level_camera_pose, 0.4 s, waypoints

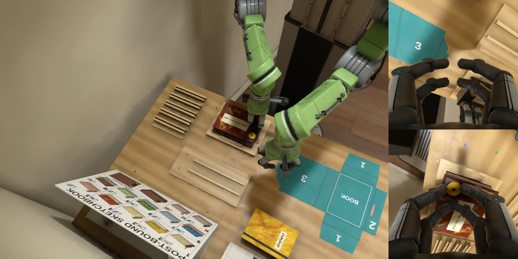R 131 941 516, 0 100 0, -15 0 -99, 19, tips 19 -16 146, 18 18 146, -18 5 146, -18 -7 146. L 176 897 330, 0 100 0, -100 0 7, 12, tips 18 14 131, 18 -14 131, -18 -14 131, -18 14 131. Base. Camera 1014, -8 89 45, 100 9 0
R533735379500600500485500401019t500500500i500500500m500500500r500500500 L544724332500600500400500507012t500500500i500500500m500500500r500500500 B500500500

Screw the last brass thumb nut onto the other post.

R533735380500600501461501408003t500509497i499488495m500489495r500510495
